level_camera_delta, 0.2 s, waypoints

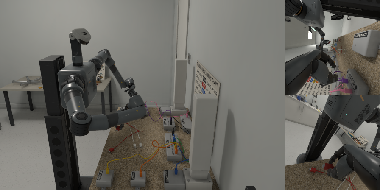R -145 637 1228, -14 99 0, -68 -9 72, 6, tips 17 29 124, 25 60 125, 6 45 64, -14 43 56. L -56 691 1831, 59 64 -49, 37 33 87, 10, tips 17 -28 124, 25 -65 125, 6 -44 75, -13 -40 66. Base. Camera 808, 0 34 94, 100 0 0

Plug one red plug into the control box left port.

R503484500514494490494t503509498i499490497m500500500r500500500 L491484481504493505501t500500499i500500500m500500499r500500499
